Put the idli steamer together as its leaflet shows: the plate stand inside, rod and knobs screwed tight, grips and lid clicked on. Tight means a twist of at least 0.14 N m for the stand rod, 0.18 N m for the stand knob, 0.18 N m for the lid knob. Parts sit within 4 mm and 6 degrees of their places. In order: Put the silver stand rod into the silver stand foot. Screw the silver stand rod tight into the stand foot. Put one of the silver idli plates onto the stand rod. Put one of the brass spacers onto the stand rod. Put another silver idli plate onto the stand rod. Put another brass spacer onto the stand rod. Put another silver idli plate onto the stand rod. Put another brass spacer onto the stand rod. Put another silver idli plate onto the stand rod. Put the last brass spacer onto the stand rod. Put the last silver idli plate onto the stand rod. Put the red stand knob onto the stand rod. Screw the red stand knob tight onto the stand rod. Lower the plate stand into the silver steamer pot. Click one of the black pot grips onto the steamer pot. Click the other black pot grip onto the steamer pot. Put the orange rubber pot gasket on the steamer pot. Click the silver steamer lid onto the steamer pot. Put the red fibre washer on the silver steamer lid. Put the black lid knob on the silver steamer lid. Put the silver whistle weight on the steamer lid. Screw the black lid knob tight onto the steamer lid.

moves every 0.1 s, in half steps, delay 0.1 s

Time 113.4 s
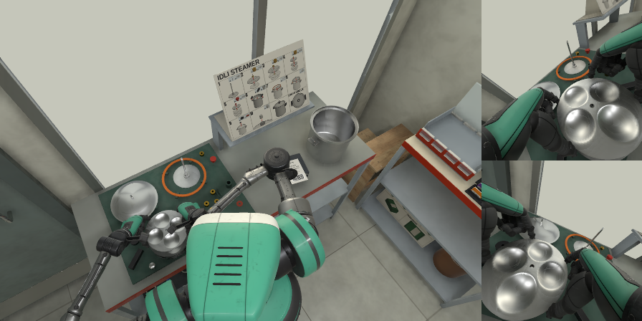C557 R443780361477597490455498589063t512493624i514599625m506543574r490540566l479539560e534735397 L412781353526597504509501400062t512506624i514401625m506456575r490460566l479461560e381735245

R511432577500506500500t508506502 L516432586501506498500t506498501e477514604
R513456596499508502500t509507502i503497502 L519456608499508497500t504498501i501502501m500500499r500500499l500500499e480514625
R514476605501508503500 L521474617500508500500t503498501m500500498
R515486608502508501500i502497501 L523488618500508500500r500500498
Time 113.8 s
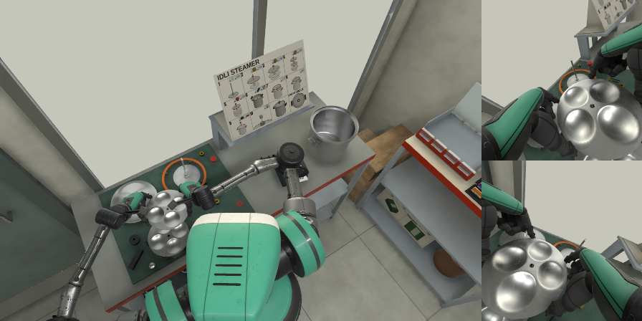C557 R446771377476597491459499591063t514494624i515600625m506543574r490540566l479539560e543731398 L414771371527596502504501400063t511507624i514401626m506456574r490460566l479461559e377737261

R515488606502508501500t506505502i501498501e546494497 L523490618502508501500i501501500l500500499
R514490605502510501500t502503501i500499500m500500499r500500499l500500499e541494497 L521490617502508501500
R513492607502510501500t501503500e532498497 L520490619502508501500
R515492608502510501500m500500498r500500498e528500497 L522492620502508501500
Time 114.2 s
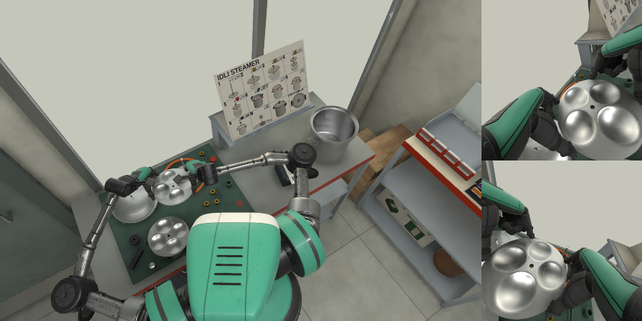C557 R449769402477597493465498594064t513492624i514598626m506543574r490540566l478539559e555731397 L417769399526596500498500400062t511508624i513403626m506456573r490460564l479461558e382740294

R515492606502508501500l501500499e519500498 L522494620502508501500
R514490599501508503500e514498498 L519490612503506499500
R513492587501508503500 L517492598503506499500
R508492563 L515492573
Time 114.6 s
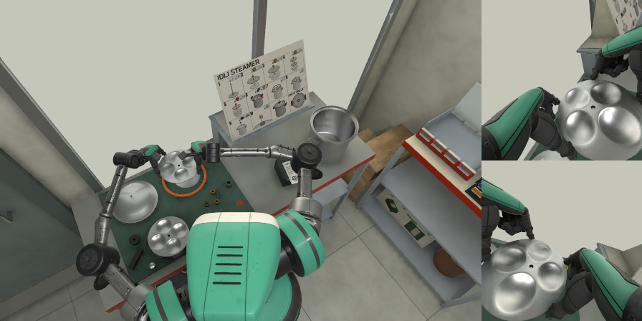C557 R453768424476597495471498596064t513492623i514597626m506543572r490540564l479539558e558731397 L421769422527596498492500400062t511508624i514404626m506456573r490460564l479461558e395738316

R503494541502502501500 L511494547504502502500
R501496518 L507494523
hold
hold
